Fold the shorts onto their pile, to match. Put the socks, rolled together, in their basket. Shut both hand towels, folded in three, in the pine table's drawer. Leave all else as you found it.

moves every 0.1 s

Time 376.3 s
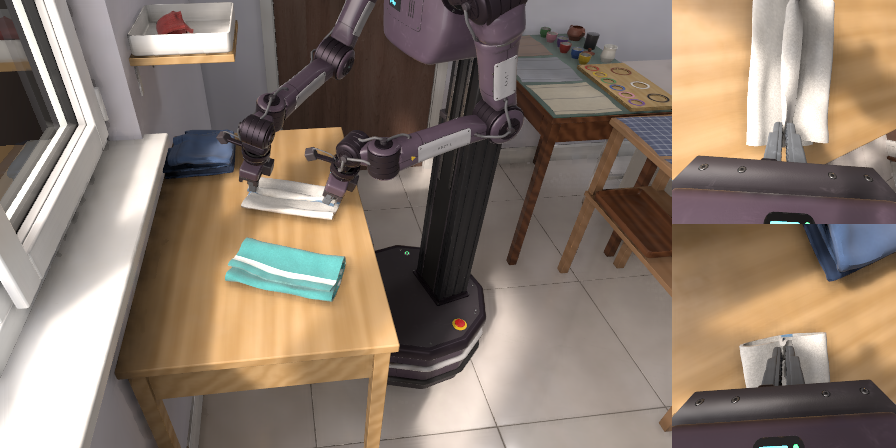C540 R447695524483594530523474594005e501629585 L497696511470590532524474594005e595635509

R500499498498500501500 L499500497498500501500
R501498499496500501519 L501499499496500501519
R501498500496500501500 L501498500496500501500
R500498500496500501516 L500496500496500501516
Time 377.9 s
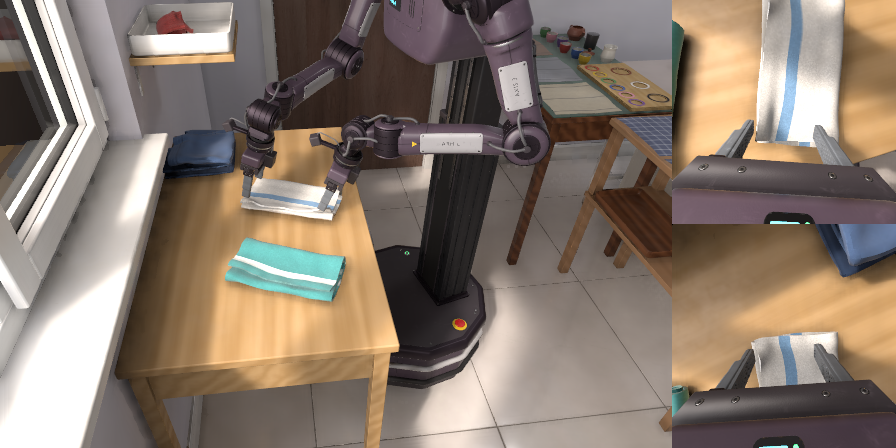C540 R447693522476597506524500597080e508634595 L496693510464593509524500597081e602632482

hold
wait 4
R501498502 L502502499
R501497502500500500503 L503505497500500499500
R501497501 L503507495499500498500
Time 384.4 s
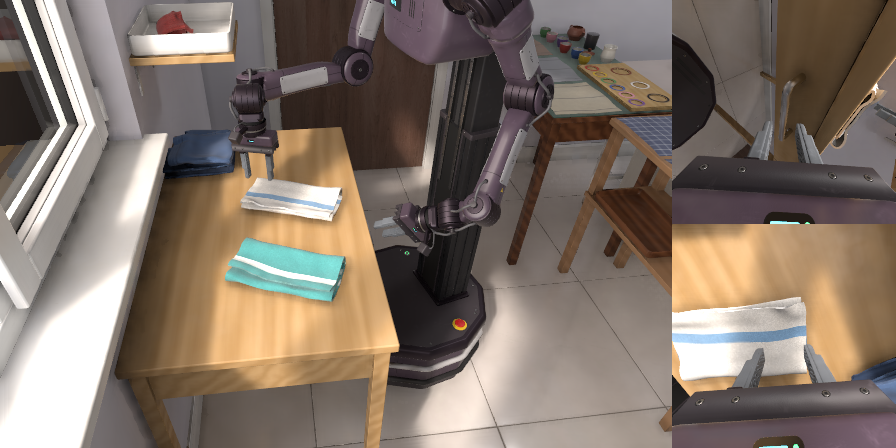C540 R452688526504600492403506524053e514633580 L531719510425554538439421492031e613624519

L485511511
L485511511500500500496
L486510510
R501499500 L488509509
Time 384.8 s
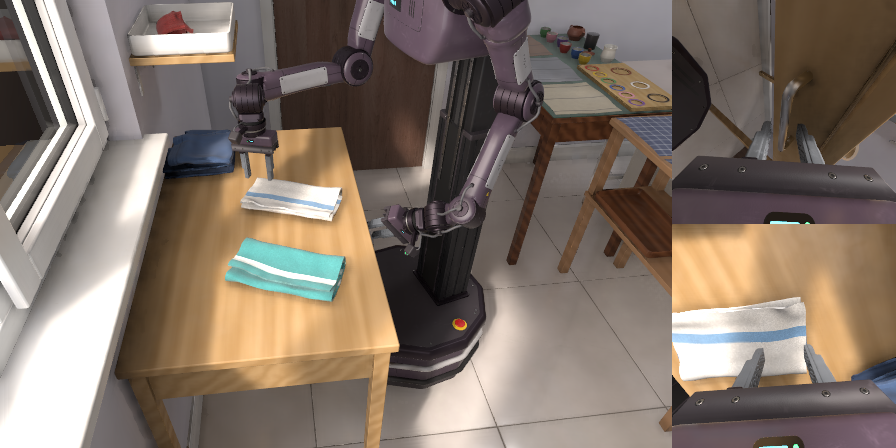C540 R452688526504600492403506524053e514633580 L525724515425554538439421492034e607627519

L492506506499500500506
L496503504e498502497
L498501502e500501496
hold
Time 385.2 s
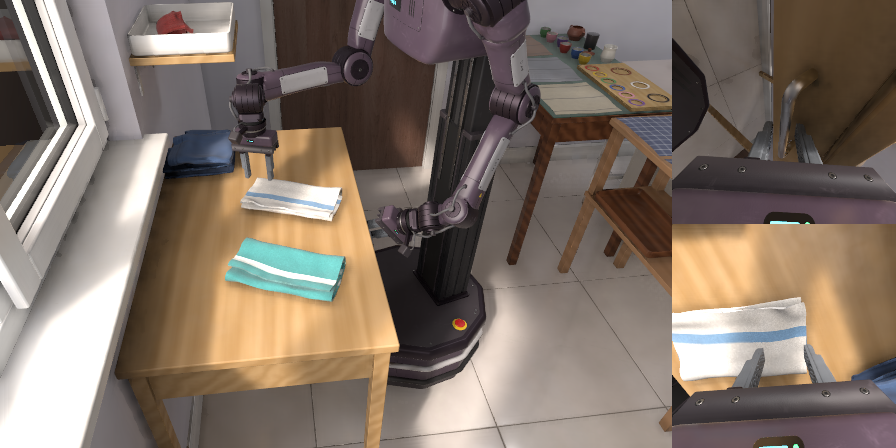C540 R452688526504600492403506524053e513633580 L522726516425554538439421493030e606628518

hold
L500500500500500500487
hold
L501500501
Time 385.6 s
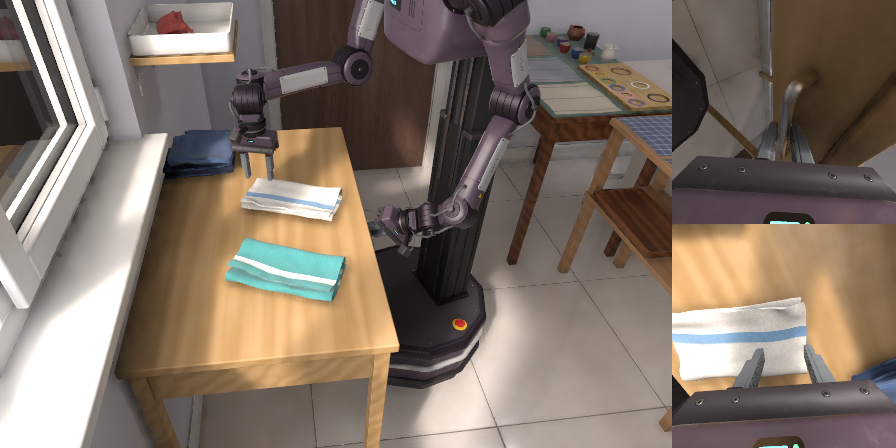C540 R452688526504600492403506524053e513632580 L522726516425554538439421493017e606628518

hold
hold
L501500500500500500483
L501499500
hold
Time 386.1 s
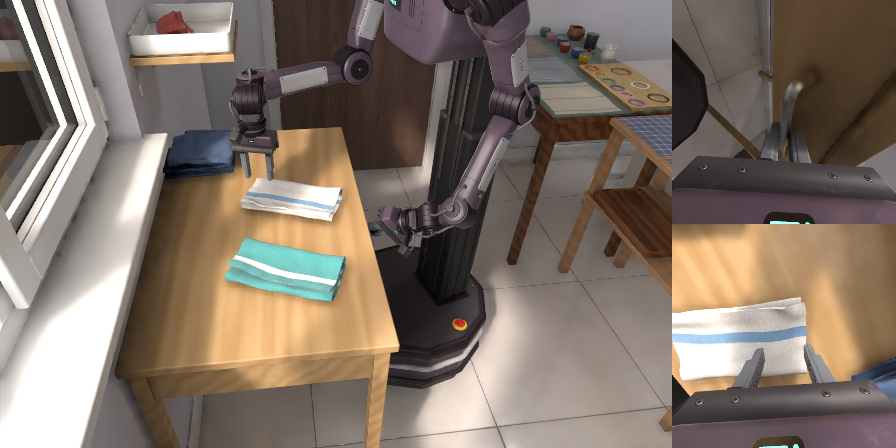C540 R452688526504600492403506524053e513632580 L522726517425554538439421492012e606628518

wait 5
L502500501
L503500501
L505500501
L508499501
L509499501
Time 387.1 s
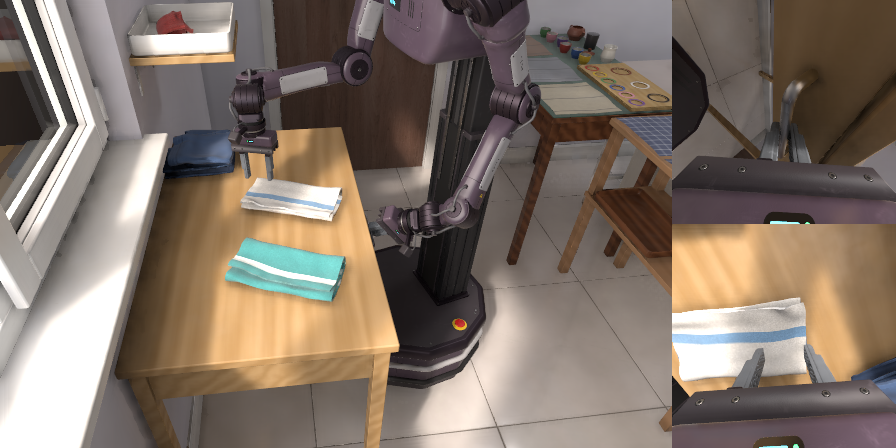C540 R452688526504600492403506524053e513633580 L523726517425554538439421492012e606628518

L509499501
L510499501
L510499501
L509499501
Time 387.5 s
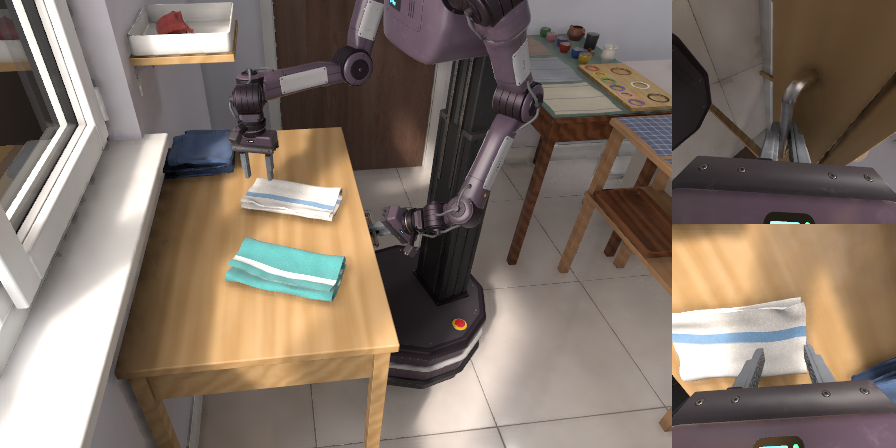C540 R452688526504600492403506524053e514633580 L526726517425554538439421492012e608627518

L507499501
hold
hold
L507499501
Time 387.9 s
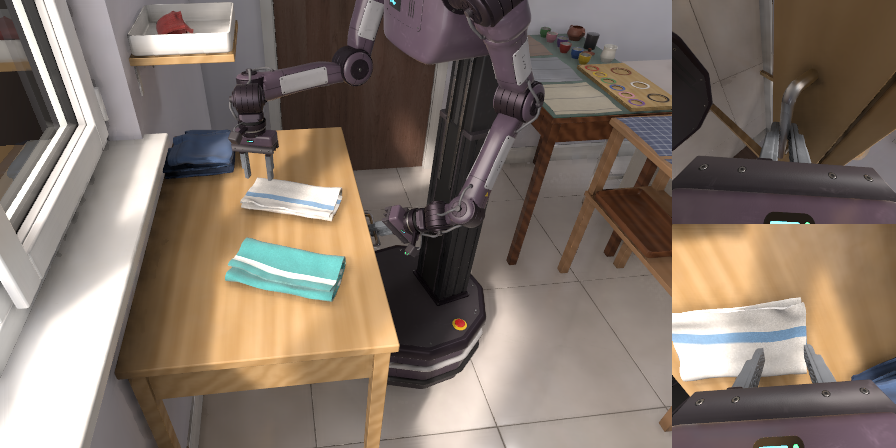C540 R452688526504600492403506524053e514633580 L526726517425554538439421492012e608627518

L511499502
L516499502
L519499502
L521499503
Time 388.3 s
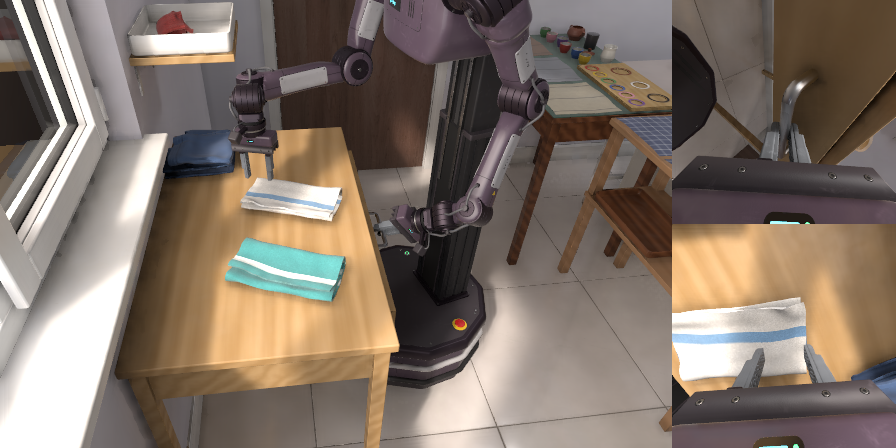C540 R452688526504600492403506524053e514633580 L532726518425554538439421492012e611626519

L523500503
L525500503
L526500503
L526499503
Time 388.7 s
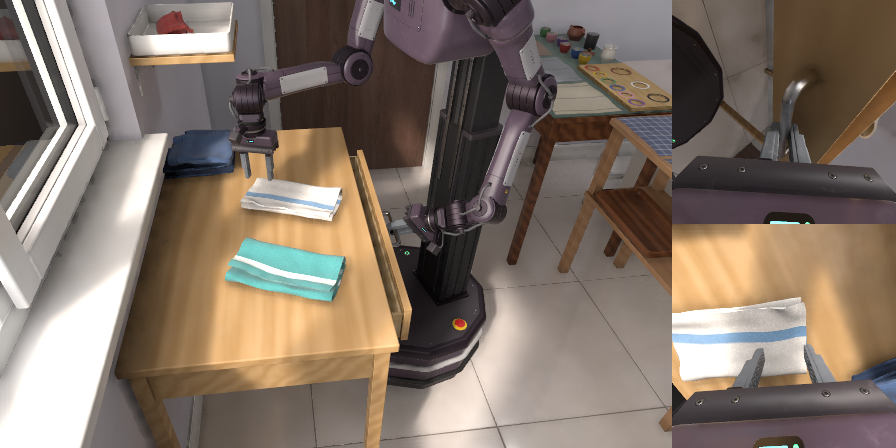C540 R452688526504600492403506524053e514633580 L541726519425554538440421492012e614623519

L527499503
L526499503
L526499504
L526499504
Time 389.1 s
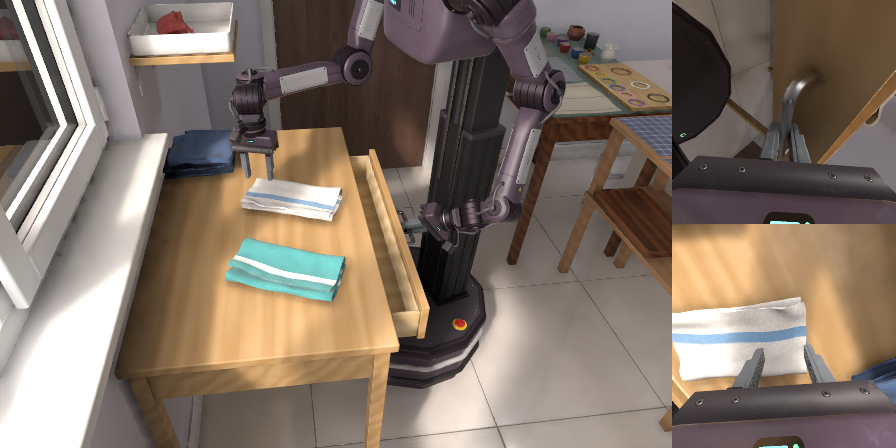C540 R452688526504600492403506524053e513633580 L551726520425554538440421492012e618621518

L527498504
L526498504
L526498504
L526499503
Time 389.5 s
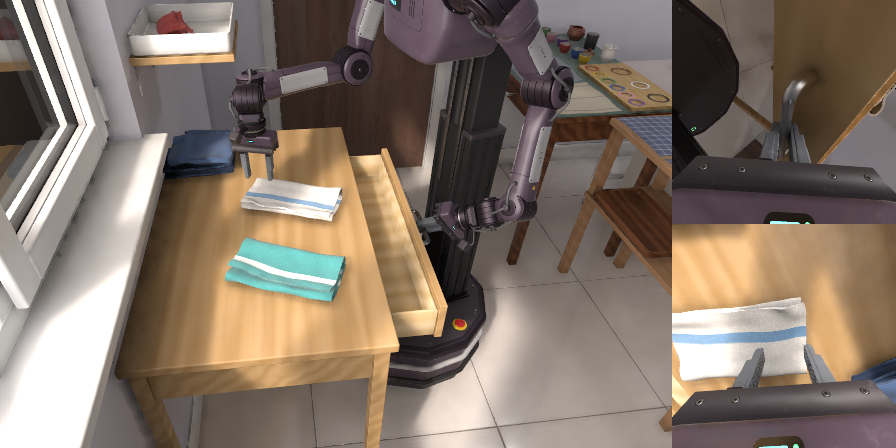C540 R452688526504600492403506524053e513633580 L561726522425554538440421492012e622619517

L524499502
L523499502
L522499502
L519499501
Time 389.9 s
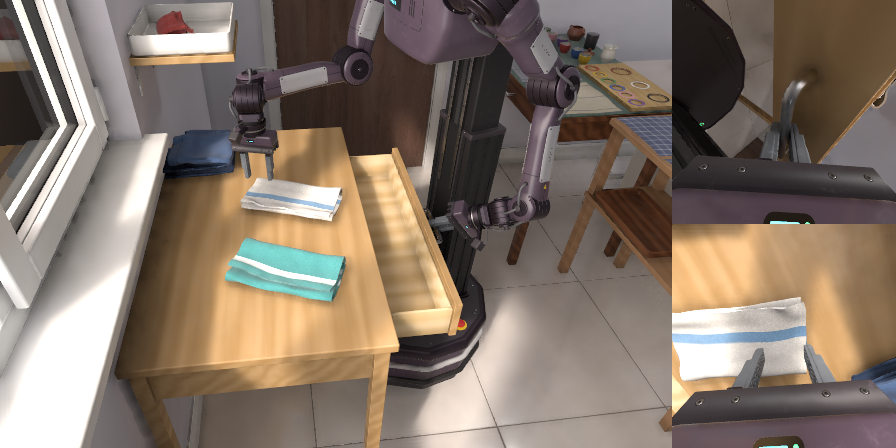C540 R452688526504600492403506524053e513632580 L570726523425554538440421492012e624617515

L517499501
L515499501
L514499501
L512499501
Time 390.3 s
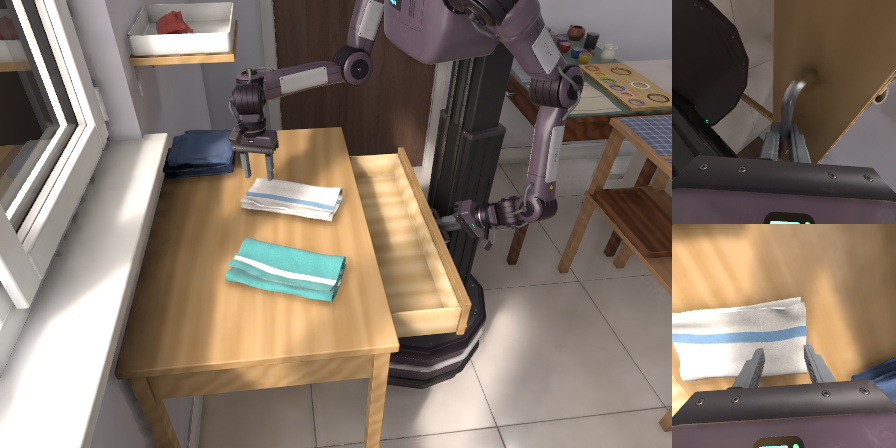C540 R452688526504600492403506524053e513632580 L574726523425554538440421492012e625617514

L511499500
L508500500
L506500500
L505500500
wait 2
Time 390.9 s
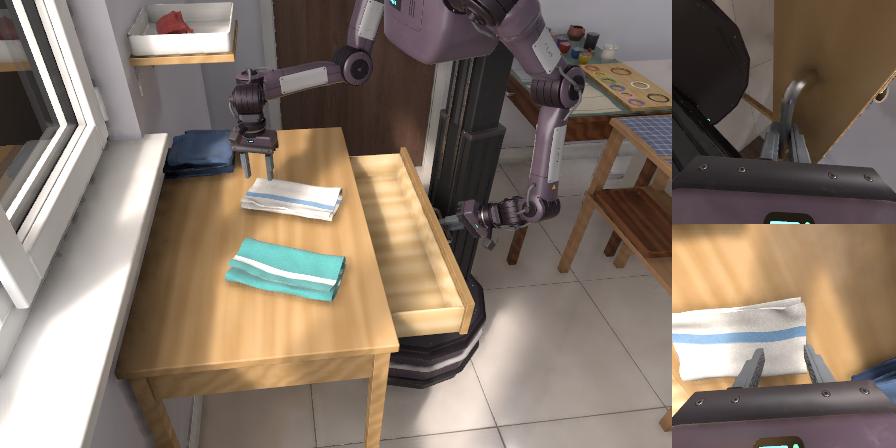C540 R452688526504600492403506524053e513632580 L576726523425554538440421492012e625617513

L507500500
L509500500
L510500501
L511499501
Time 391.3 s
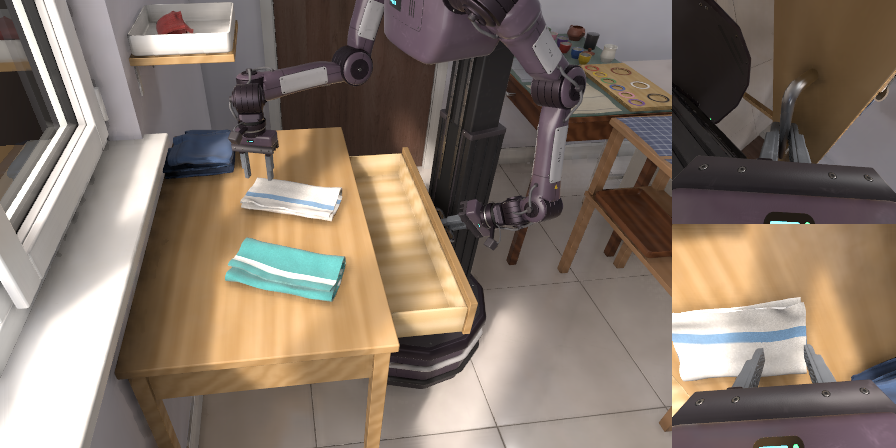C540 R452688526504600492403506524053e513632580 L578726524425554538440421492012e626616513

L512500501
L511500501
L509500500
L507500500
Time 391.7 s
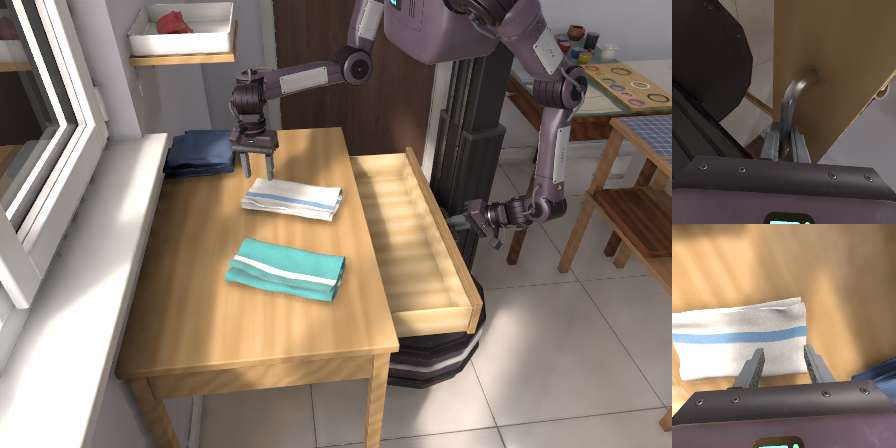C540 R452688526504600492403506524053e513632580 L580726524424554538440421492012e626616512

L506500500
hold
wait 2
L501500500500500500500
hold
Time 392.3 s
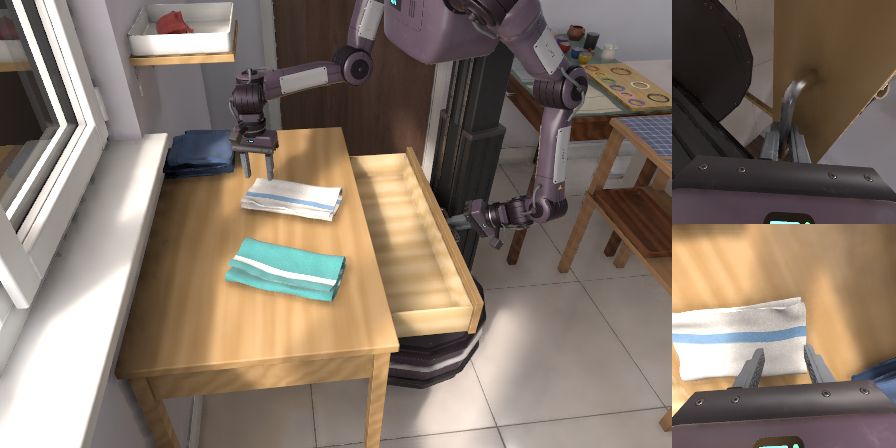C540 R452688526504600492403506524053e513632580 L581726524424554538440421492012e626616511

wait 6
L501500500500500500515
L502500500500501500505
L503499500500501499500
hold
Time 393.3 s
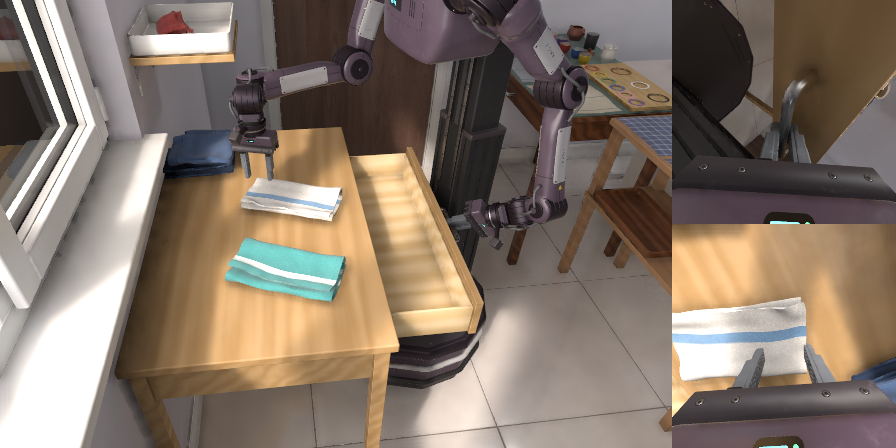C540 R452688526504600492403506524053e513632580 L581726524425554538439421492016e626616511

hold
hold
L500500501499500500513
L499500501
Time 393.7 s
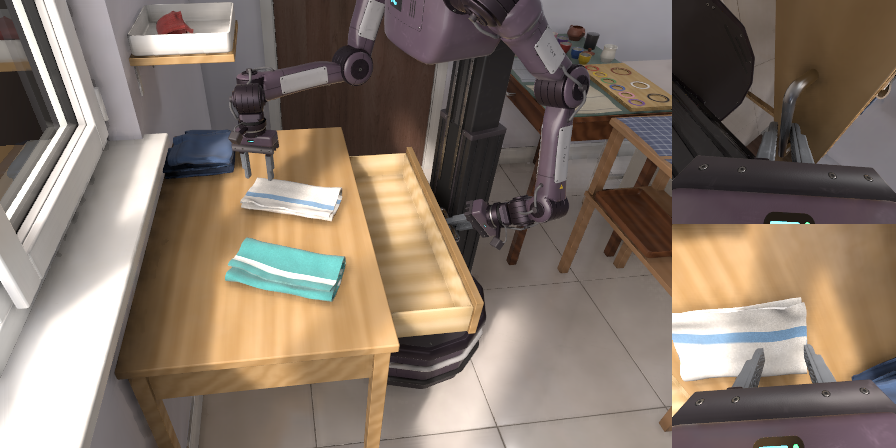C540 R452688526504600492403506524053e513632580 L581726524425554538439421493017e627616512

hold
hold
hold
hold
L501499500
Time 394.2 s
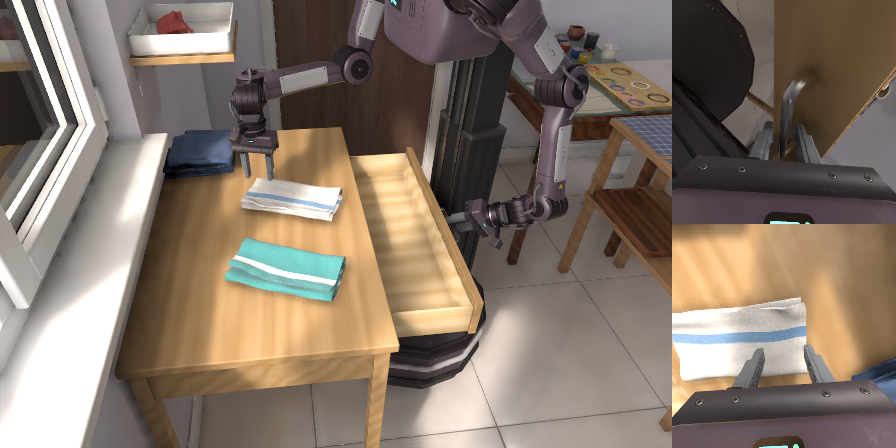C540 R452688526504600492403506524053e513632580 L581726524425555538439421493030e627616512

L503497499
L507495497500500500503
L512493496
L514491493500500500505
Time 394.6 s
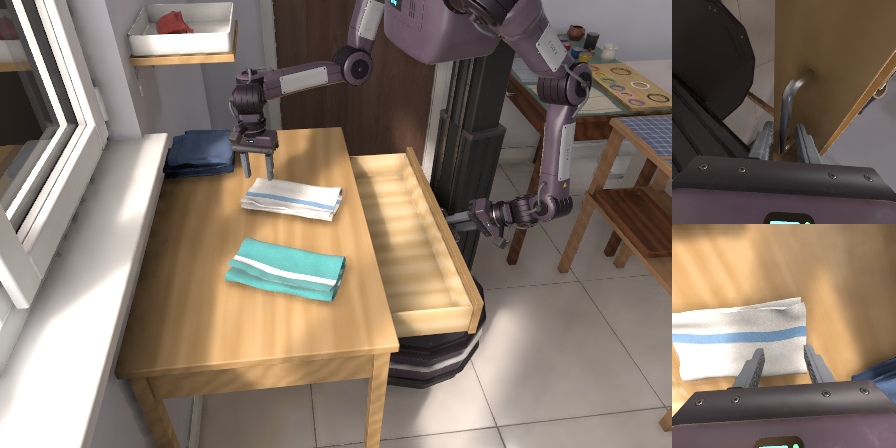C540 R452688526504600492403506524053e513632580 L584724523425555538439421493031e628614512

L511490487500500499500
L506488481500500498503
L504484475501500497500
L504481472500500497503
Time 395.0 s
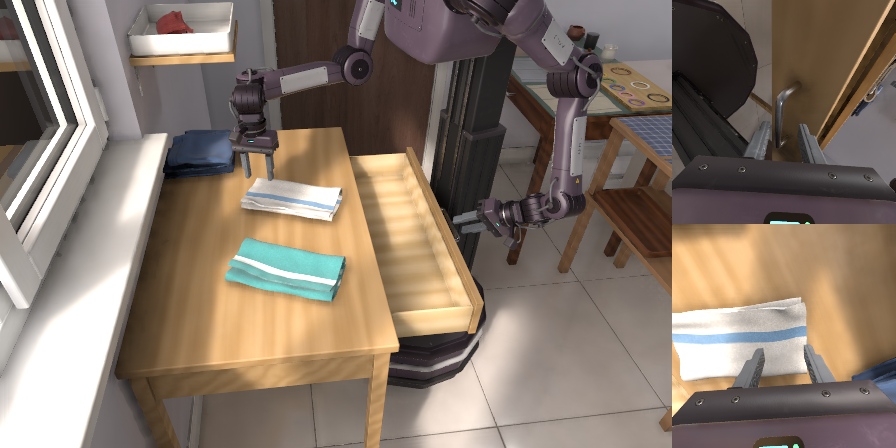C540 R452688526504600492403506524053e513632580 L587719514427557538436423492038e633609511

L504479473498501496500
L503479475495502496500
L498479475491503496500
L494478474488504496505
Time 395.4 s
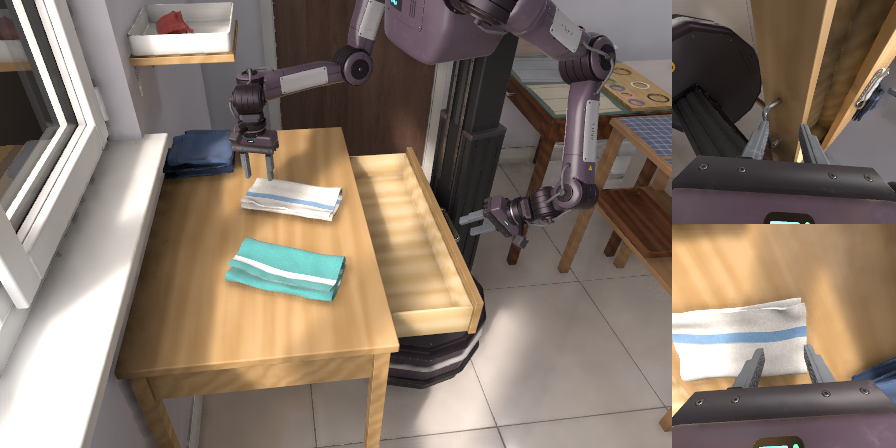C540 R452688526504600492403506524053e513632580 L588709502432564536431428500041e637601515

L490477475486504495500e503484519
L486478478486505495503e495491526
L483481483486505496500e489498529
L481485489488504495500e487499529
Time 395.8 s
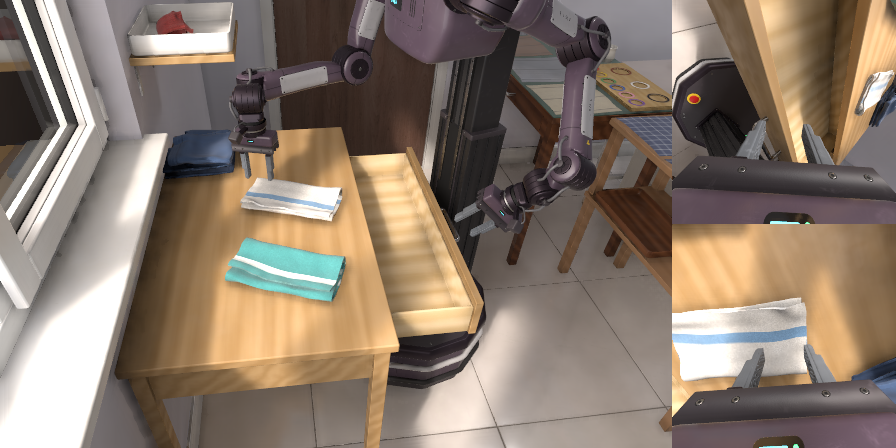C540 R452688526504600492403506524053e513632580 L582700492440576526426435520049e636597525

L479488495492501494500e489499523
L475489498496498494500
L471491500498497493500
L466493501498497493505e493504506
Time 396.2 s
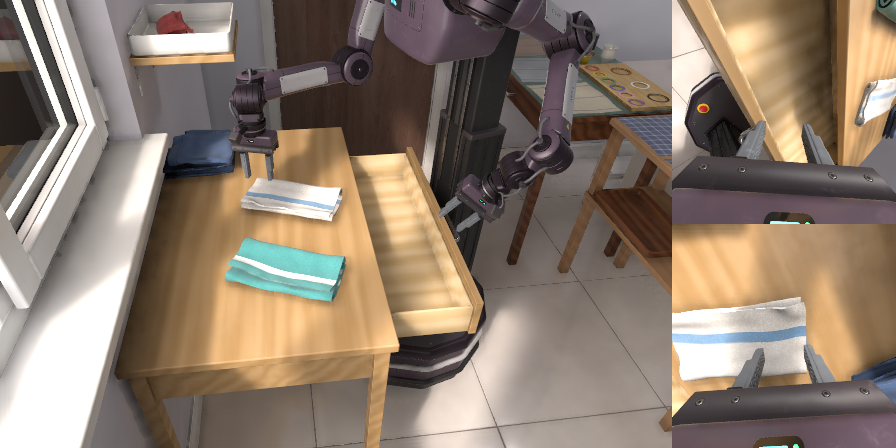C540 R452688526504600492403506524053e513633580 L571695490449584519420445524049e631597533

L464494502498497493500e497504500
L463494503498498493503e500506494
L462494504498498493500e495512496
L462494504498497493504e490516499
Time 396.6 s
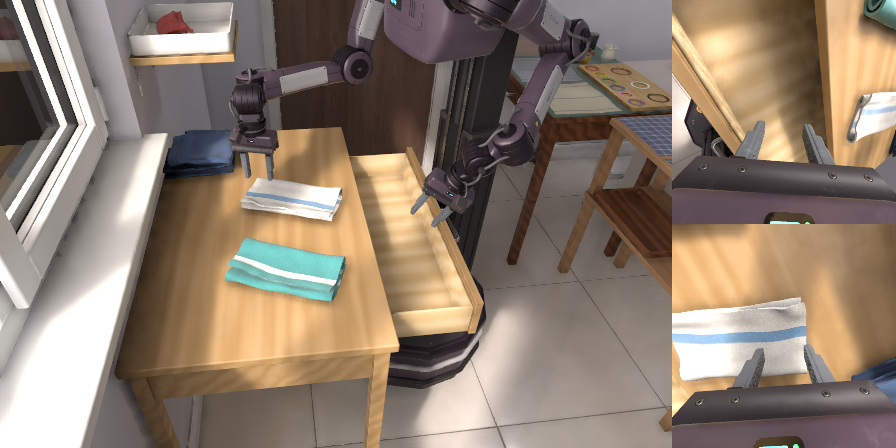C540 R452688526504600492403506524053e513632580 L554693491458589515413455522052e630600532

L464493505498497493500e494516492
L467494507498498493500e495516490
L469495508497499494500e491516494
L469495511497500494500e492516491
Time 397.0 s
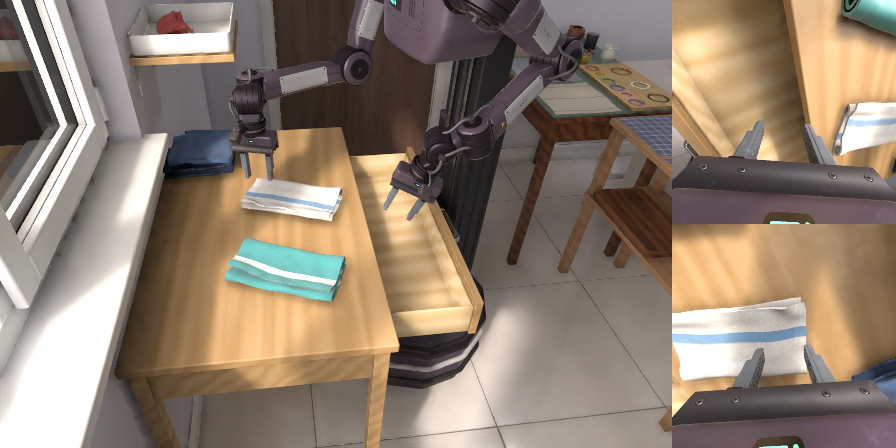C540 R452688526504600492403506524053e513633580 L539691493467594511408466521053e626607529

L469495515497500494500e498518475
L470495517497500493500e500524453
L471497519498500493500e493530436
L472498520498500494500e479533433
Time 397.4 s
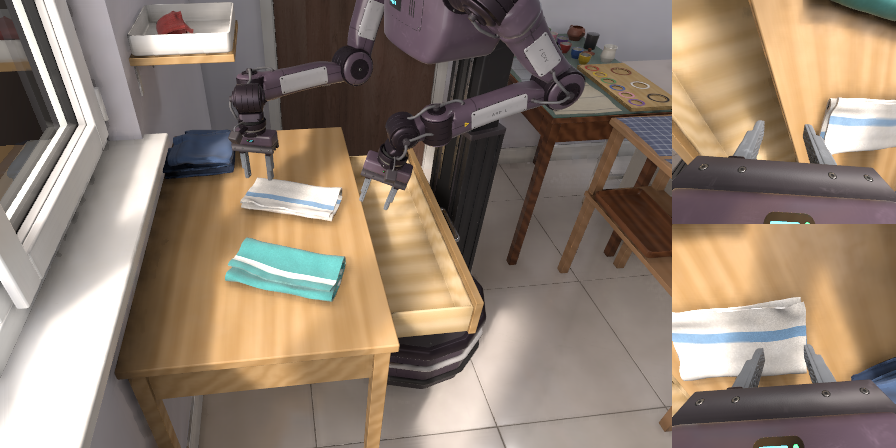C540 R452688526504600492403506524053e513632580 L525689501477597508405476522053e625618510

L472498519497500493500
L472497519497500493500
L471498518497500495500
L470499517496500496500
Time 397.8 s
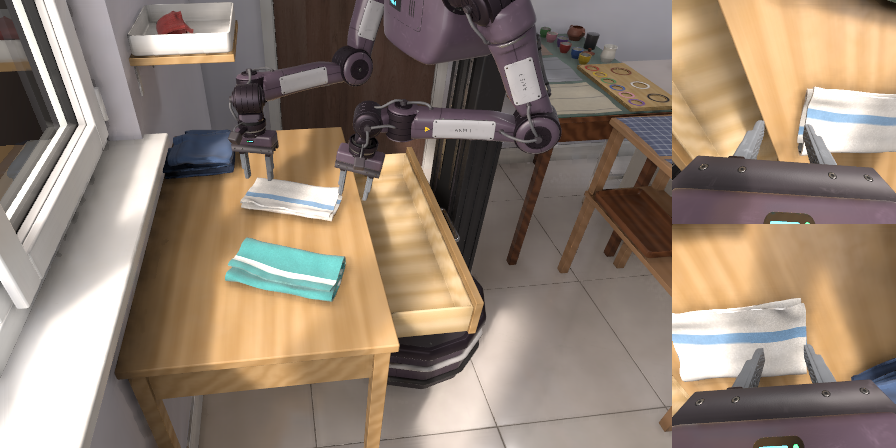C540 R452688526504600492403506524053e513633580 L512688508487599503403487523053e608631489

L469498515495501496500
L469498513495501497500
L475499511497501498500
L484499507498501498500
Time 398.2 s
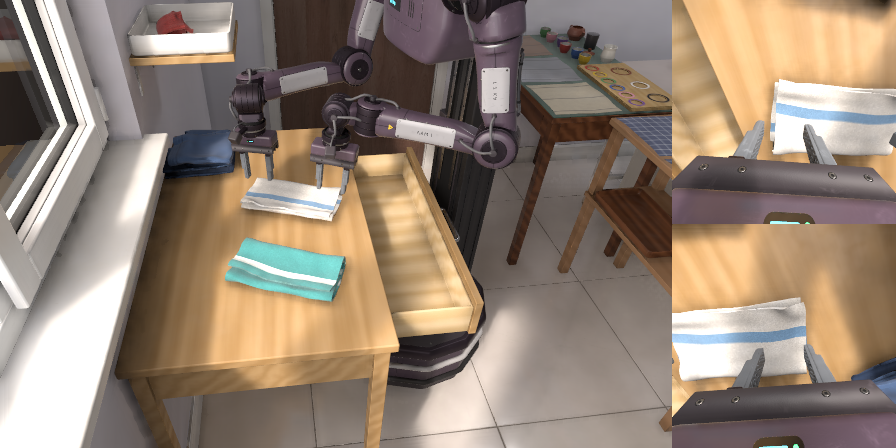C540 R452688526504600492403506524053e514633580 L499688513493600496403494524053e588636485

L493499504
hold
hold
hold
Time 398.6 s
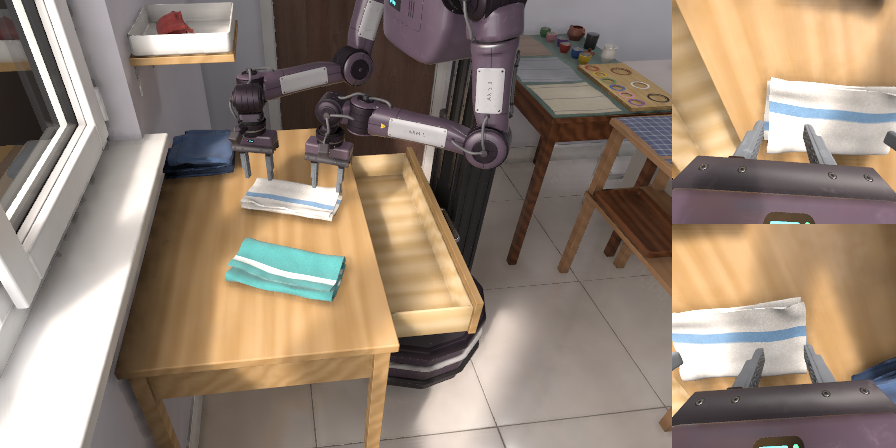C540 R452688526504600492403506524053e514633580 L497688514494600495403495525053e585637486

R499504500500500500503 L500506500500500501503
R497510501501500500495 L499513500501500500495
R497515503 L498516500
R498516502501500500493 L497517501501500500494
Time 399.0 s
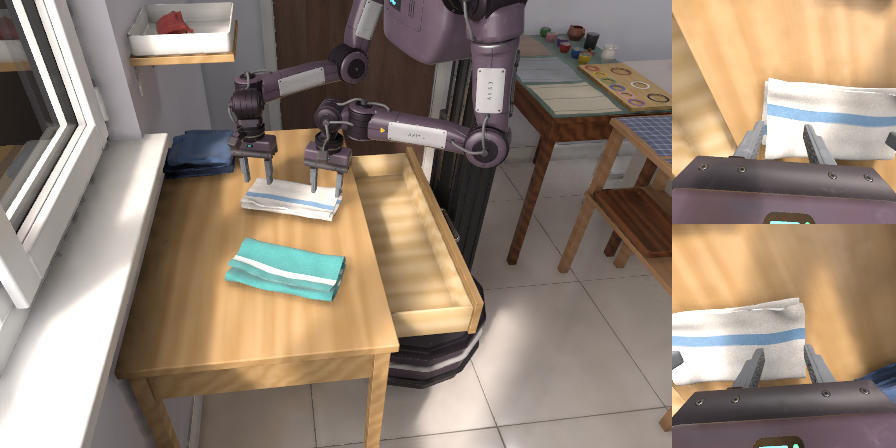C540 R451692526504600493403506524053e510632583 L496693514494600496403495525055e585637487

R499515501 L499516501
R500513500 L501513501
R501511500 L501511500
R501509500500500501500 L500509500500500499500
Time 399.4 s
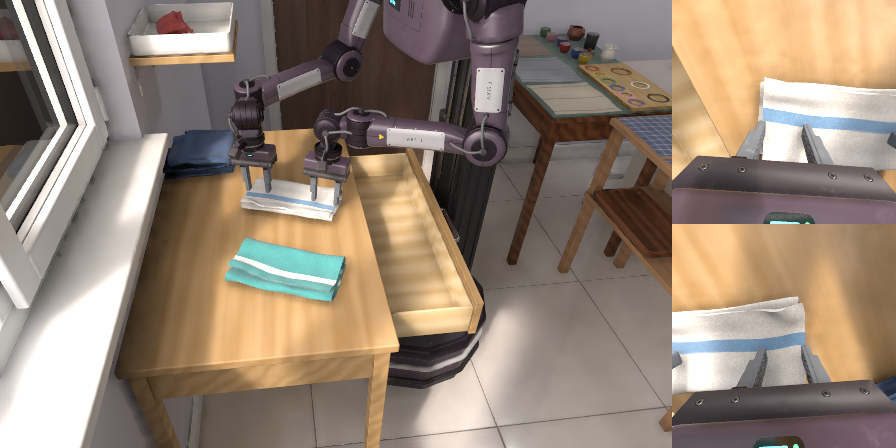C540 R450699526504600494403506524046e507632587 L495699514494600496403495525047e585637489

R500506500 L500506500
R500504500 L501503500500500500497
L501502501500500500490
hold
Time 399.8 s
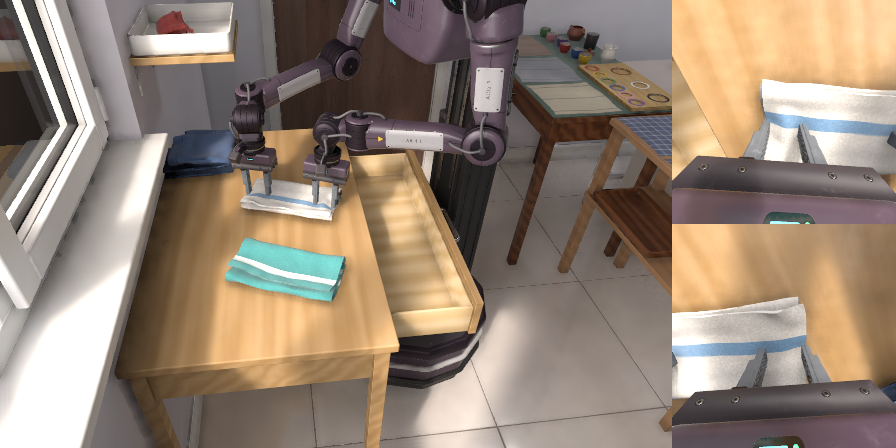C540 R450701526504600494403505524046e506632588 L495701514495600496403496525037e584637490

L501500500500500500509
hold
hold
hold
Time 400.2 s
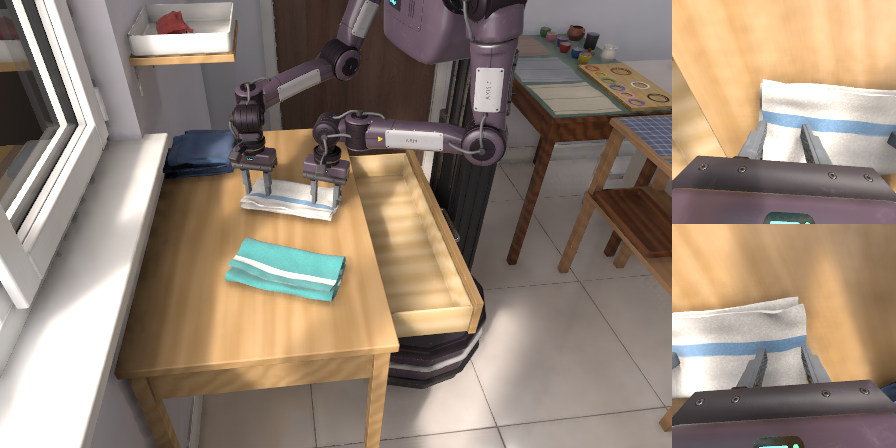C540 R450701526504600494403505524046e506632588 L495701514495600496403496525046e584637490

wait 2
L501501500
R501502500 L501502500
hold
L501502500
R501502500
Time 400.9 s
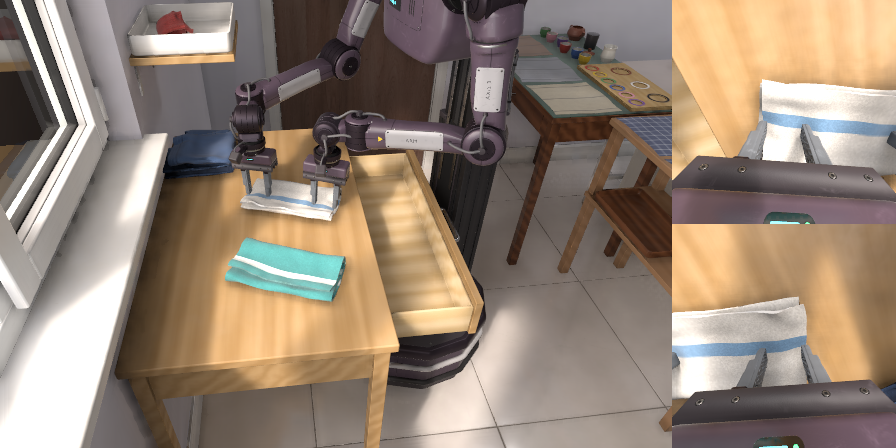C540 R450701526503600494403505524046e505632589 L495701514495600496403496525046e584637490

L501502500
L501503500
R501502500
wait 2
R501503500500500500496 L500503500500500500496
R502503500
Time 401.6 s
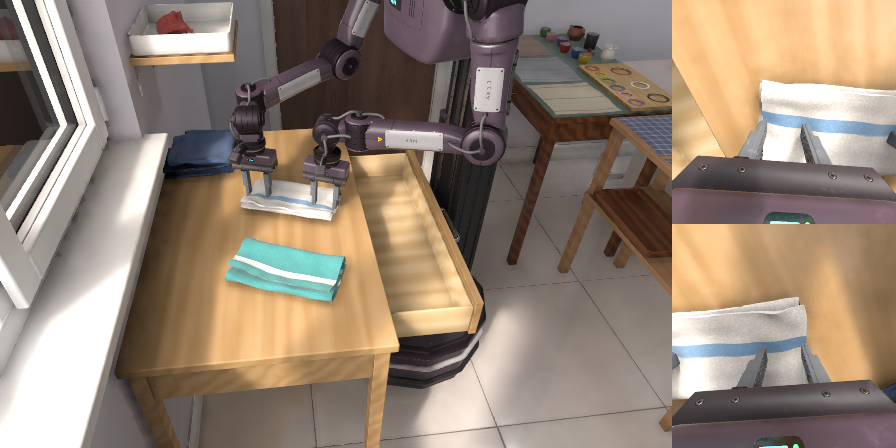C540 R450702526503600494403505524046e505632589 L495701514495600496403496525046e584637490

R503502500500500500490 L499502501500500500490
hold
R504503499500500499490 L499503501500500501496
R504502500500500500495
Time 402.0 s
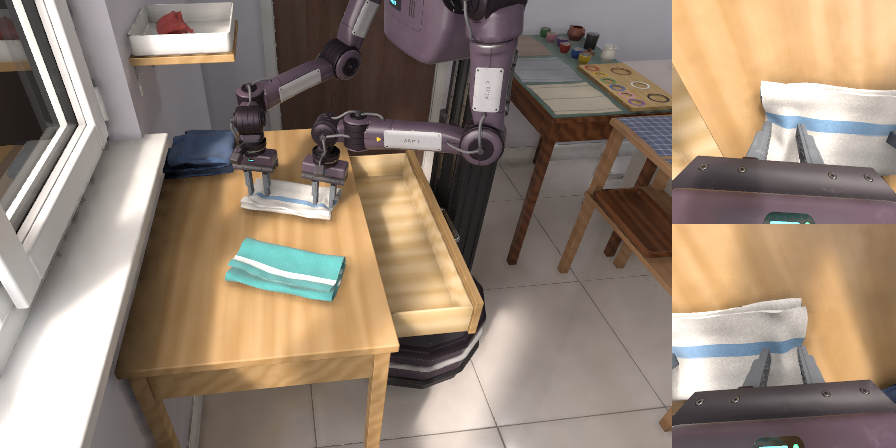C540 R451702526503600494403505524036e506632589 L494702514494600496403495525033e583638490

R504502500500500500490 L499502500500500500495
hold
R503503500500500499496 L498503501500500500494
R504503500
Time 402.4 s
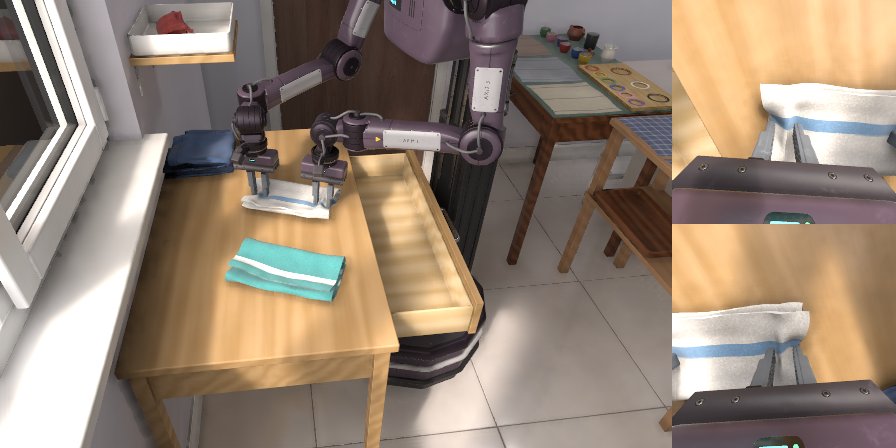C540 R451702526503600494403505524023e506632589 L494701515495600496403496525024e582638490

R504503500500500500495 L499502501500500500494
R505503500 L499502501
R504503500500500500495 L499503500500500500494
R504503500 L498502500
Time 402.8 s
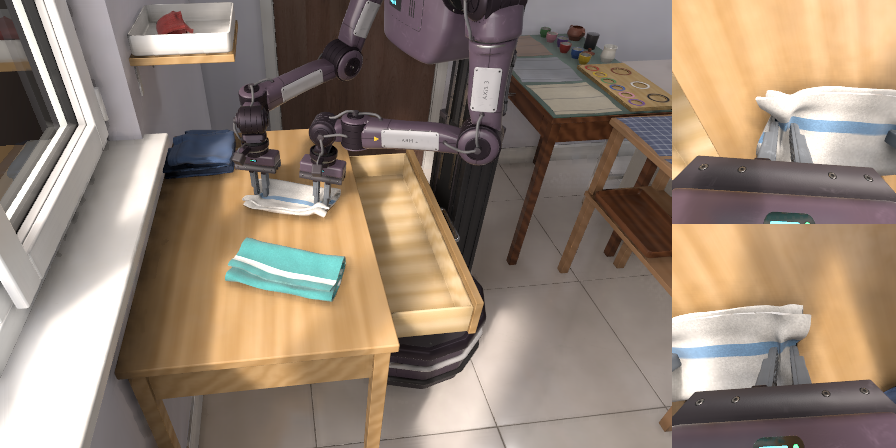C540 R452702525503600494403504524015e507632589 L493701515495600497403496524015e582638491

R504503500500500499494 L499502500500500500495
R504503500 L499503500
R504503500500500500497 L499503501500500501496
R504503500 L498502501
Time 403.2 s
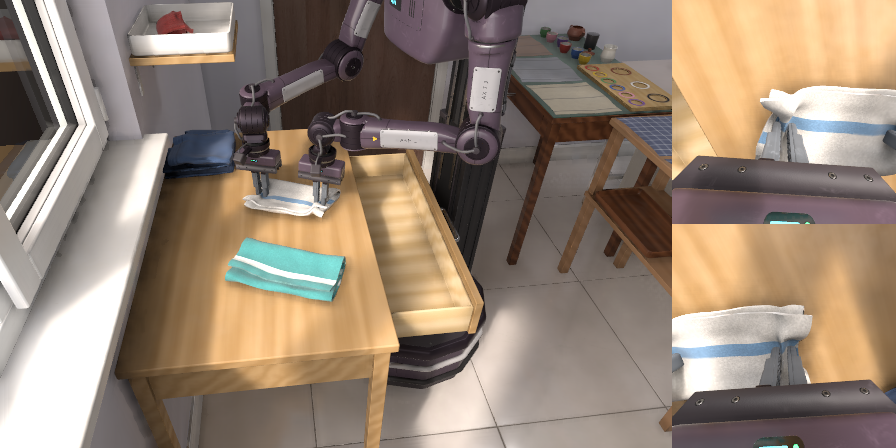C540 R453702525503600493403504525009e507633589 L492701515494600497403495524009e581638491

R504503501
R505503500 L499503501
L499503501
L499502500
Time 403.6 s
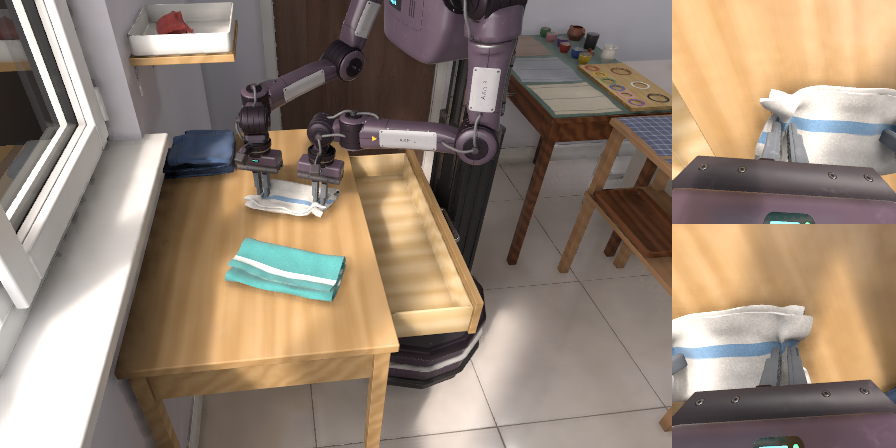C540 R454702525502600493403504525009e508633589 L492701515494600497403495524009e581638491

R503503501
hold
hold
hold
Re503501498
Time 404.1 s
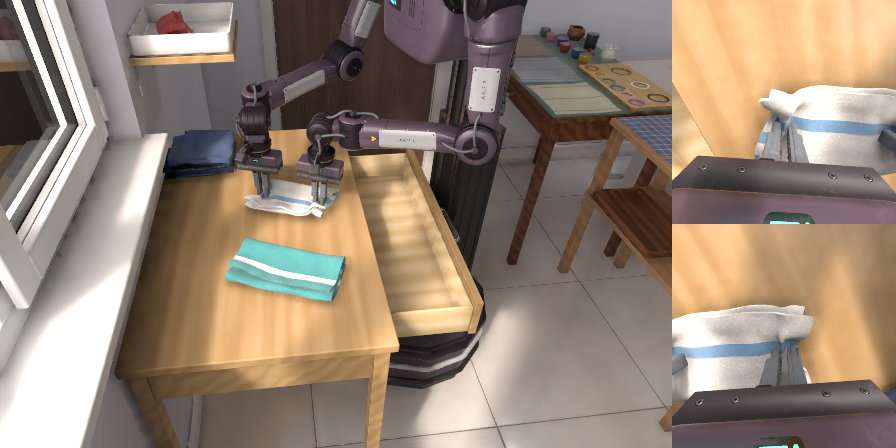C540 R454702525502600493403504525009e508633589 L491701515494600497403495524008e580638491

Re510503497
Re514504496
Re514504496
Re513503497
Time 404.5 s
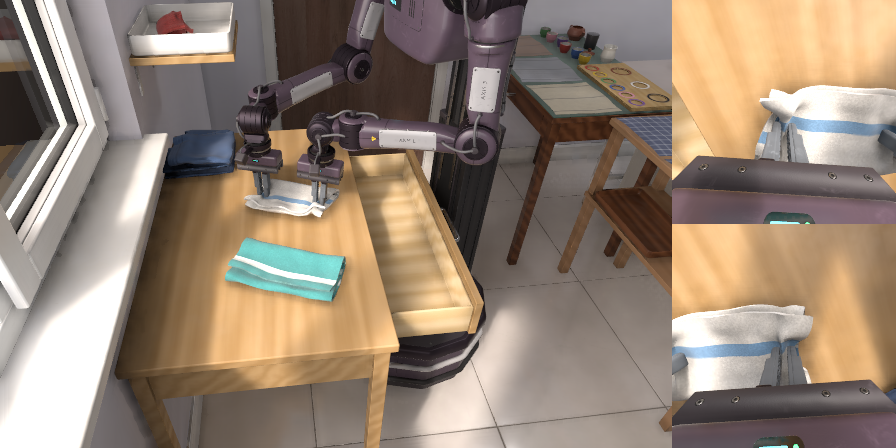C540 R454702525503600493403504525009e513634588 L491701515494600497403495524008e580638491

Re512502497
Re511502497
Re510502497
Re508501497
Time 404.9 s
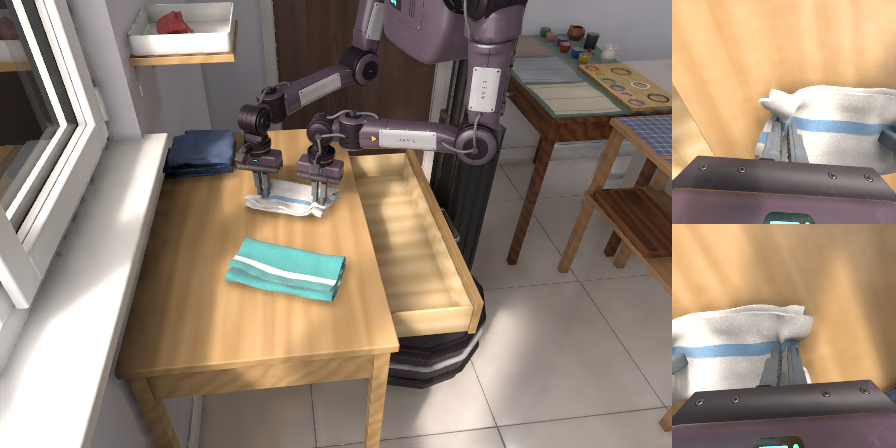C540 R454702525503600493403504525009e519635587 L491701515494600497403495524008e580638491

hold
R503502501 L501501501
R502500501500499499500 L501499501499500500500
R502499501 L500498501
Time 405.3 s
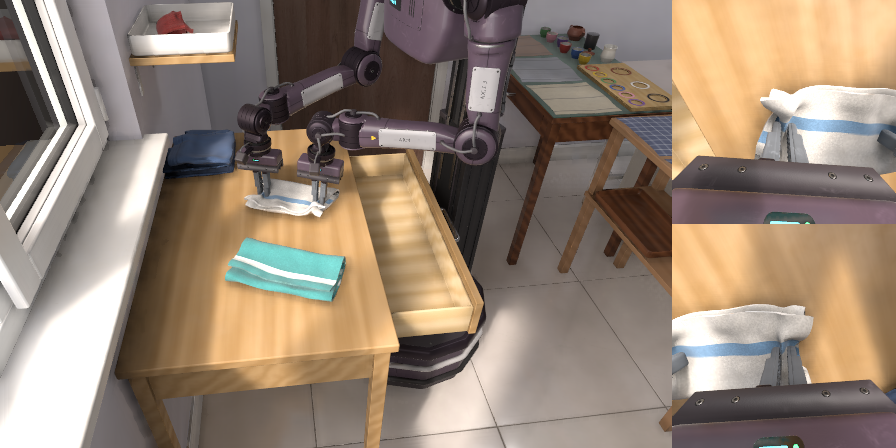C540 R454701525504600493403505524009e520636586 L491701515494600496403496524008e580638491

R502497501 L500496502
R503495501501500499500 L501494502
R503494501 L501494501500500501500
R502493500500500499500 L501493501
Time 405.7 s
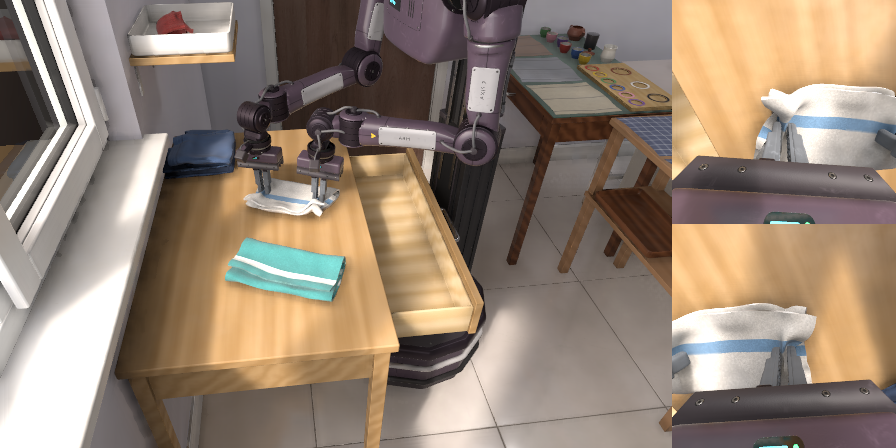C540 R455699525505600494403506524008e521636586 L491699516494600496403495524008e580638490

R502492500499500499500 L501492501500501501500
R503491501499501499500 L502492501499501501500
R503490502 L502491501499501501500
R504489502499501499500 L502489500500501501500
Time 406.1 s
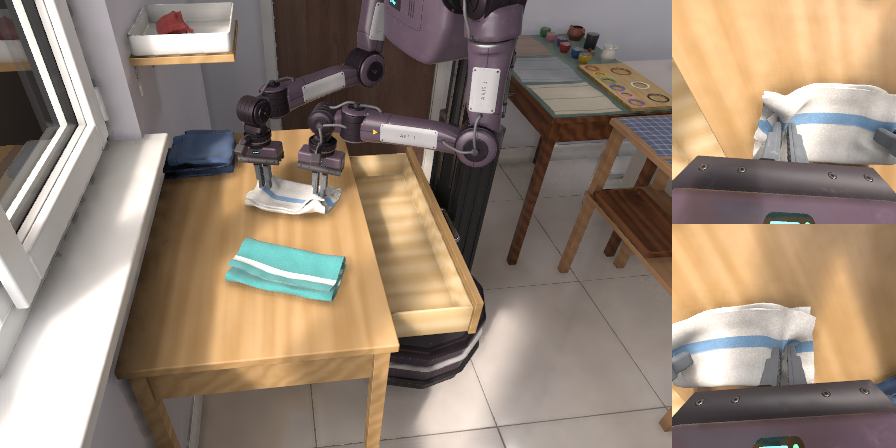C540 R456695526506600493403508525008e523636585 L492695516492600495404494526008e581637488

R504488502 L502489500500501501500
R504488503499501499500 L502488501500501502500
R504490503 L502489501
R504492502 L503492501
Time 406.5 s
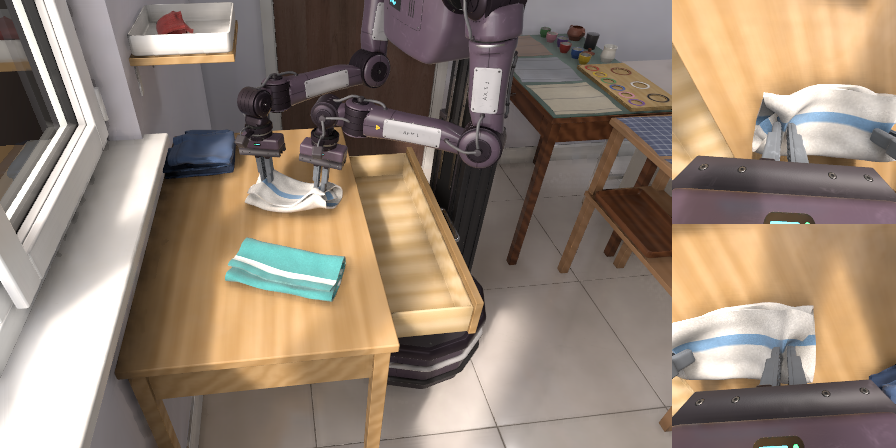C540 R457691527507599491404509526008e526636584 L492690516490599496404492527008e582637487

R503494501500501500500 L502494501
R501497500 L501497500499501500500
hold
hold
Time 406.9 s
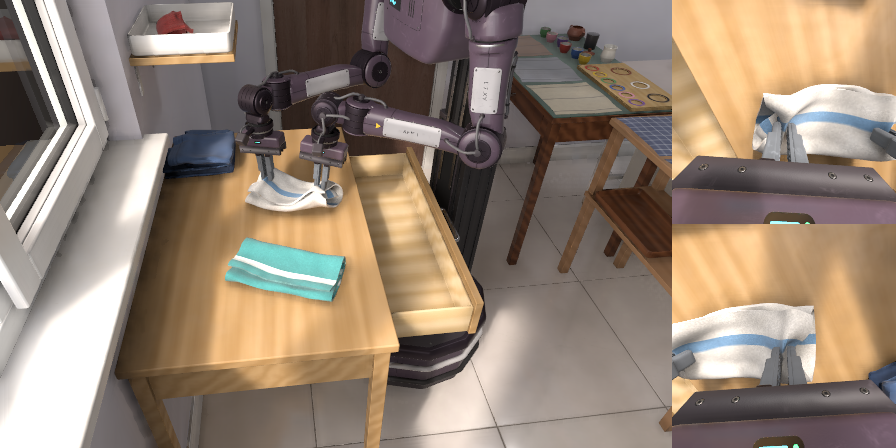C540 R457690527507599491404509527008e526636584 L492689516490599495404492528008e582637486

hold
R505495504499502499500 L505495501500502501500
R510490507499505499500e513503505 L510491501500505502500
R515488510499507500500 L515489501500507502500
